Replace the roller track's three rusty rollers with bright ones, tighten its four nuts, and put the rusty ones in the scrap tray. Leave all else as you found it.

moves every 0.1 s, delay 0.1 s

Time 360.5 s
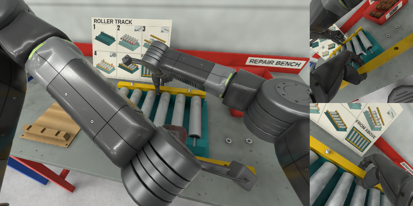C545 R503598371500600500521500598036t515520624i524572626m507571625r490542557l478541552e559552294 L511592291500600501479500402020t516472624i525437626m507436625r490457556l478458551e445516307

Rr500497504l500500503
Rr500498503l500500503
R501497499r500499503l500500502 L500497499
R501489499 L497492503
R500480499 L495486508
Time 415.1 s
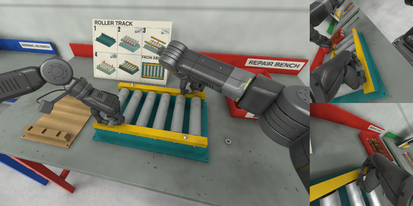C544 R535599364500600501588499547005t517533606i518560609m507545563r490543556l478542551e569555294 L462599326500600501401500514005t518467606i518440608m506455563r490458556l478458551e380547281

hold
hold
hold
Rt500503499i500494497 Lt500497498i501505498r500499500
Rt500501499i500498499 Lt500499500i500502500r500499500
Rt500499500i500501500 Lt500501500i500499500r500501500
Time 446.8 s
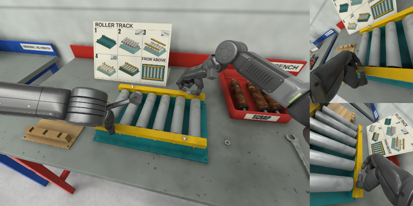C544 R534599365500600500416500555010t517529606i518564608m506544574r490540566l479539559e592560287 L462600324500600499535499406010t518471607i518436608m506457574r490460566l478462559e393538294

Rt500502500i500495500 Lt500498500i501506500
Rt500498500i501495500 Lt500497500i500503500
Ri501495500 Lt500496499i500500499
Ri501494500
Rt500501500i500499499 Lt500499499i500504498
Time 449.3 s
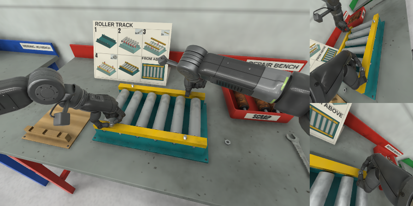C544 R535599365500600501552499586006t517532606i518560608m506545563r490542556l478542551e584550290 L462599326500600500408500461005t518468607i518440608m507456563r490458556l478458551e376546273

R498500497500532500500 L501500500500532500500
R497500498500532500500 L501500500500532500500
R497500498500529500500 L501499500500529500500e513497519
R497500498499517500500 L501499500500517500500
L501499500500506500500
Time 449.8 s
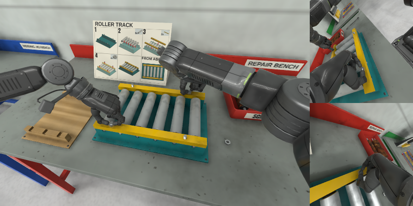C544 R535599365500600501588500547006t516532606i518560609m506545563r490542556l478542551e568551294 L462599326500600501401500514005t519468607i518440608m507456563r490458556l478458551e381546281

hold
R497499498500500500500
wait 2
Rt500501499i501494497r500501500 Lt499497498i501505498
Ri500499500r500501500 Lt500499500i500501500
Rt500499500i500501500r500499500 Lt500501500i500499500
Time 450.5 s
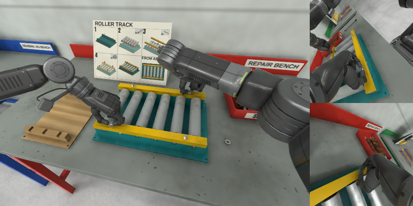C544 R535599365500600501589499545006t517532606i518560609m506545563r490542556l478542551e566551294 L462599326500600501401500516005t519468607i518441608m507456563r490458556l478458551e381545282

Rt500498500i500501500r500499500 Lt500502500i500498500
R499500498t500497500i500501499 Lt500503501i500497500
Rt500497500i500502499 Lt500503500i500497500
Rt499493501i499507499m500499503r500499502l500499501 Lt499506500i499493500m500501503r500501502l500501501
Rt500494501i499509499m500499507r500499506l500499503 Li499493499m500500506r500502506l500502505
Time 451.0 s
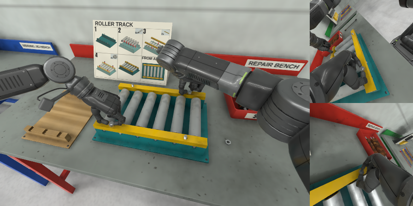C544 R534599365500600500589500545010t517530606i518563608m506545563r490542556l478542551e566551294 L462599326500600501401500516010t519471607i518437608m507456563r490458556l478458551e382545282

Rt500497500i499506499m500498507l501498506 Lt498503500m500501507r500501505l500501504
Ri500501500m500500506l500500504 Lm500500506l501502504
R501499499500495500500m500500504r500500502l500500502 L500499499500495500500m500500505r500500502l501501504
R502499499500480500500m500500503r500500502l500500502e521496497 L500499499500480500500l501501504
R503499499500466500500i500499500m500500502r500500502 L500499499500466500500r500500502l500500503
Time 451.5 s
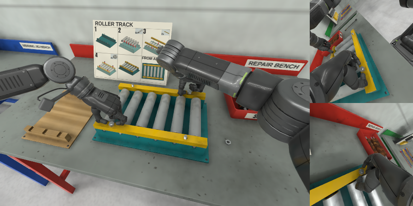C544 R534599365500600500588500547018t516524606i517570608m506544572r490541562l478540556e567551294 L462599326500600500401500514017t517476607i517431607m507457572r490459562l479461557e381545282

R503499499500460500500r500500502 L500499498500460500500m500500501r500500502
R502499499500459501500r500500502l500500502e539500489 L500499498500459500500
R501500500500459501500 L500499499500459500500r500500502
R501500500500458501500 L500499499500458500500
R501500500500458501500l501499501e528505488 L500499498500458500500e501495501
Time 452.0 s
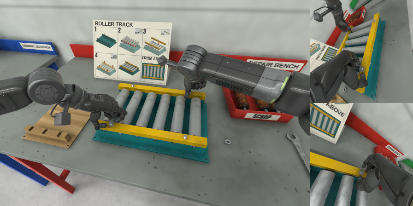C544 R535599365500600500539500592017t516525606i517570608m506543574r490541565l478540559e586550289 L461599325499600500414499449018t517476607i517430607m507456574r491460565l479461560e376546273

R501499500501459501500 L500499498500458500500
R501498500501459501500 L501499499501458501500
R501499500500459501500 L501500499500458501500
R501500501500459500500 L501499499500458500500e523485531
R501500501500459500500 L500499498500459500500
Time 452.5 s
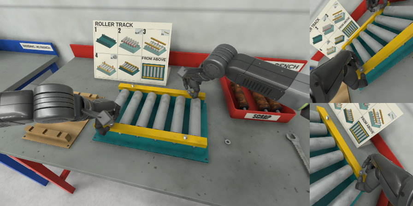C544 R535599365500600500465500594017t516525606i517570608m506543574r490541566l479539560e597554284 L461600325499600499473499404018t517476607i517430607m507456574r491459566l479461560e379543279

R500499500500458501500 L500499498500458501500
R499498500501464501500 L500499497500463501500
R499499499501479501500 L501499498500478501500
R500499498501492500500
hold
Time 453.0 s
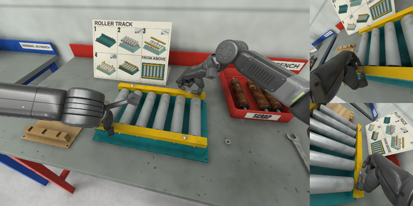C544 R534599365499600500417499556017t516525606i517570608m506543574r490541566l479539560e592559286 L461599323500600500535500406018t517476607i517430607m507456574r491459566l479461560e392537293

hold
R501499499
hold
hold
R502499499
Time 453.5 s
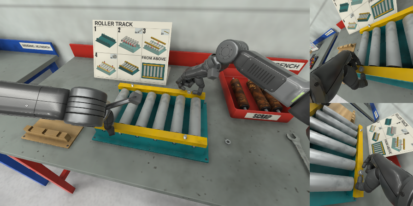C544 R534599365500600501416499554017t516525606i517570608m506543574r490541566l479539560e592560286 L462599323500600499536499407018t517476607i517430607m507456574r491459566l479461560e393537294

R503499499t501502500i500497500 Lt500497499i500502500
Rt501505500i501495500 L501499499t500495499i500504500
Ri501495500 Li500504501
Ri501495500 Li501504500
Ri500495500 Li501505500
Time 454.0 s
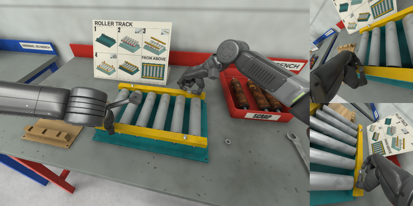C544 R535599365500600501416499554010t517529606i518565608m506543574r490541566l479539560e593560286 L462599323500600499536499407011t517471606i517434608m507456574r491459566l479461560e393537294

Rt500501500i500495500 Lt501498500i501505500
Rt500502500i500495500 Lt500498500i500505500
Rt500503500i500500499 Lt500497500i499500500
Rt500504500 Lt500497501i500499500
Rt500501499i500497498 Lt500501500i500502499
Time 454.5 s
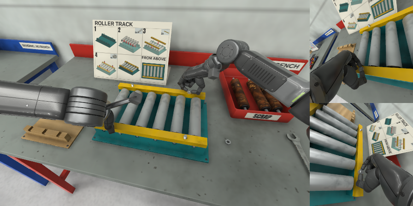C544 R535599365500600501416499554006t517532606i518561608m506543574r490541566l479539560e593560286 L462599323500600499536499407006t517468606i518438608m507456574r491459566l479461560e393537294

Rt500502498i501493498m500500498r500500498l500501498 Lt501499499i501505498m500500499r500500499l500500499
Rt501504497i502491497m500500497r500500497l501500497 Lt501497498i502508497m500500497r500500497l501500497
R501499498499502500500m500500497r500500497l501500497 L501499499500502500500t500495498i501507497
R502499498500513500500i501493497m500500497r500500497l501500497e507494496 L501498498500513500500t500494498m500500497r499500497l501499497e490500490
R501500497500525500500m500500497r500500497 L501498499500525500500i501507497m500500497r499500497l500500497
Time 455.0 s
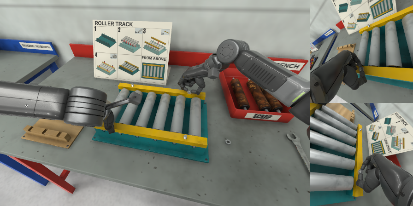C544 R535599365500600500418500557005t518532606i519560608m506544571r490540563l479539557e593560286 L462599323500600499533499406005t517468606i518440608m507456571r491460563l479461557e393537293

R501500497500531500500m500500497r500500497l500500498 L500499499500531500500m500500497l500500498
R501500498500532500500t500504498m500500497r500500497l500500498 L500500499501532500500m500500497r500499497l500500498
R501500498500532500500 L500499500501532500500
R501500498500532500500m500500497r500501497l500501498 L501499500500533500500m500500497r500499497l500499498
R501500498500533500500e494488503 L501499500500533500500
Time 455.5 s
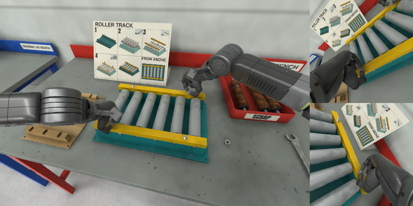C544 R535600365500600500460500592005t518533606i518560608m506544566r490540559l479539553e598555284 L461600325499600499478499402005t518468606i518440608m507456567r490459559l479460553e381542282

R501500498500533500500 L500499500500532499500m500500497r500499498l500499498
R500500498500532500500m500501498r500501499l500501499 L500499500500531499500
R500500498500532500500 L501499501501532500500
R500500498500532500500 L501499500501532500500m500499499r500499499l500499499
R500500498500532499500r499501499l500501499e476495511 L501500500500532500500
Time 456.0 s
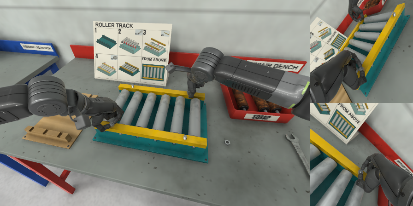C544 R535600365499600500517500599005t517533606i518560608m506545563r490542557l478541551e593551287 L461600326499600500428499430005t518468607i518440608m507456563r490458556l478459551e376546273

R499500498500532499500 L501500500500532500500e502498505
R499500498500532500500 L501499500500532499500
R499500498499532500500 L501499500500532500500
R499500499499532500500 L501500500500533500500
R499500499499532500500 L501500500500533500500e512497519
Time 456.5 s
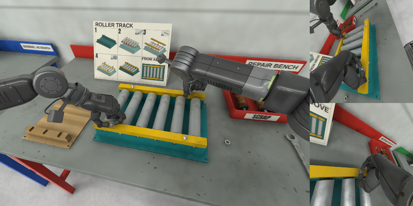C544 R535600365500600501564500577005t517533606i518560608m506545563r490542556l478542551e579550292 L462600326500600500403500475005t518468607i518440608m507455563r490457556l478458550e377546276

R499500499500530500500e466501507 L502499500500530500500
R500500499500519500500 L501499500500519500500
L501499500499508500500
hold
R500500499499500500500
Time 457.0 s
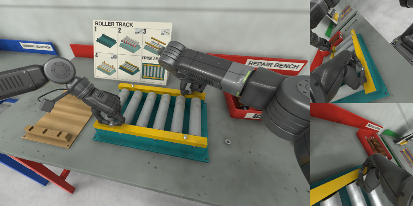C544 R535599365500600501589500546005t517533606i518560608m506545563r490542556l478542551e568550294 L462599326501600500401500516005t519468607i519440608m507455563r490457556l478458550e382545282

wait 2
R500500500500500500500t501503498i501494497 Lt499496498i500505498
Rt500501499i500498499 Lt500499499i500502499
Rt500499500i500501500 Lt500501500i500499500
Rt500498500 Lt500502500
Rt501497501i500502500 Lt500503500i500498500
